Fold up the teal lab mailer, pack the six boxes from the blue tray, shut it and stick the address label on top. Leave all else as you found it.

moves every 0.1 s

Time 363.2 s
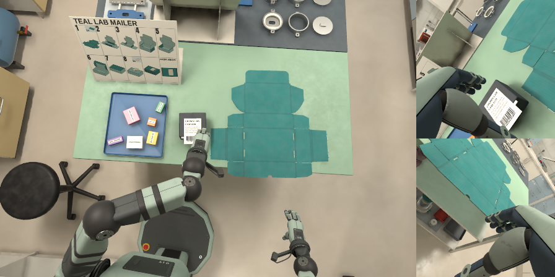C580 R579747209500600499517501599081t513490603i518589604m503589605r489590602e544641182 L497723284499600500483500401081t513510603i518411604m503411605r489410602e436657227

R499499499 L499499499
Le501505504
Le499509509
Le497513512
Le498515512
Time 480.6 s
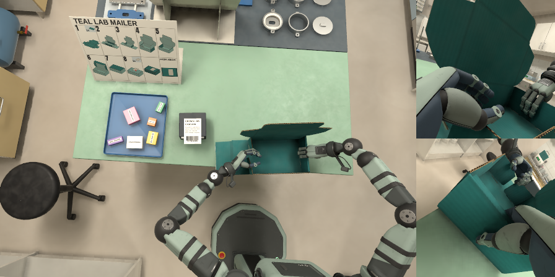C580 R614772280494600500400494498004t513546603i517562604m504564605r489564602e657689224 L556761274598518493488528405017t517473604i517444605m504443605r491444601e465731208

R490502499t500500499i500501500m500501500r500501500
R489503499t500501499i500502500m500502500r500502500
Rm500502500r500502500
Rt501506498i500502500m500502500r500502500
Rt501504497i500505500m500505500r500505500
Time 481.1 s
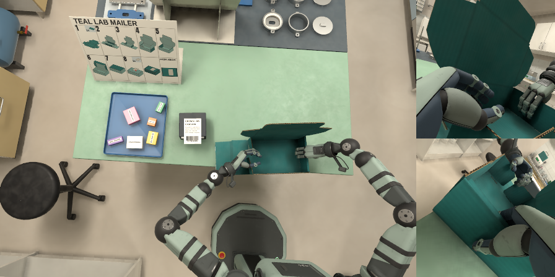C580 R612772280493600500400493498016t512536605i517564604m504566605r489566602e656690225 L556761274598518493488528405017t517473604i517444605m504443605r491444601e465731208

Rt501494497i500509501m500509501r500508500
Rt501484497i500512501m500511501r500510500
R497501499t501481498i500504501m500505501r500504500
Rt500493501i500495500m500495500r500495500
Rt500494502i500496500m500495500r500495500
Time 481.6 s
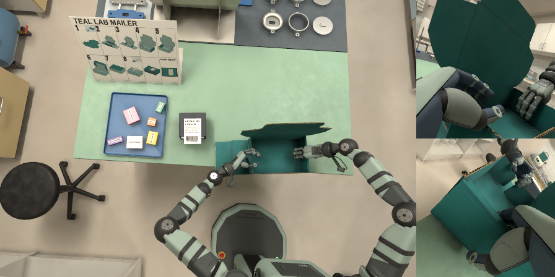C580 R611773280493600500400493498041t513520603i517572606m504574606r489573602e656690225 L556761274598518493488528405017t517473604i517444605m504443605r491444601e465731208

Rt500496502i500497500m500495500r500495500
Ri500496500m500495500r500495500
Rm500495500r500495500
Ri500496500m500494500r500495500
Ri500495500m500494500r500495500
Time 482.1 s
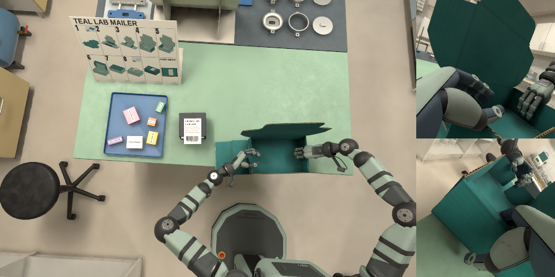C580 R611773280493600500400493498036t513516605i517566606m504564606r489564602e656690225 L556761274598518493488528405017t517473604i517444605m504443605r491444601e465731208

Ri500495500m500494500r500495500
Ri500494500m500494500r500495500
Ri500494500m500494500r500495500
Ri500494500m500494500r500495500
Ri500494500m500494500r500495500
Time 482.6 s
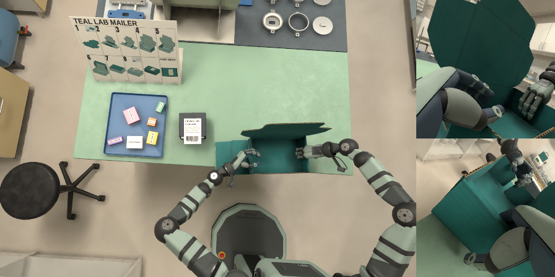C580 R611773280493600500400493498027t513516605i517556606m504555606r489556602e656690225 L556761274598518493488528405017t517473604i517444605m504443605r491444601e465731208

Ri500494500m500494500r500495500
Ri500493500m500494500r500495500
Ri500493500m500494500r500495500
Ri500493499m500499499r500495500
Rt500509498i500496498m500497498r500493500
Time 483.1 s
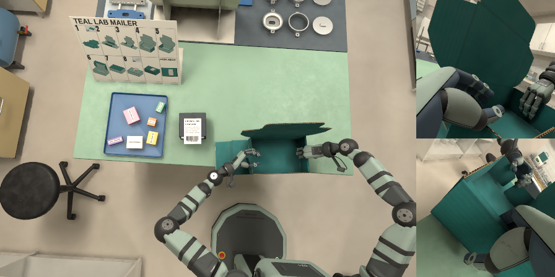C580 R611772280493600500400493497020t513516605i517548606m504550606r489549602e656690225 L556761274598518493488528405017t517473604i517444605m504443605r491444601e465731208

Rt501522494i500490495m500494496
Rt503534486i499482491m500490495r501494498
Rt504534482i499479488m500489494r502492497
Rt504529485
Rt504530483i498478488m501487494r501492497
Ri498477488
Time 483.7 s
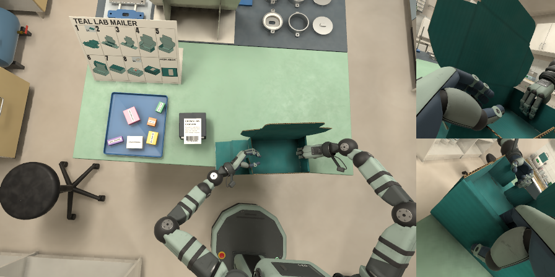C580 R610773280493600500400493497003t513530602i517546604m503546604r490547603e656690225 L556761274598518493488528405017t517473604i517444605m504443605r491444601e465731208

Rt504531482m501487494
Ri498477488
R503500500
R504499500
hold
R504499501
hold
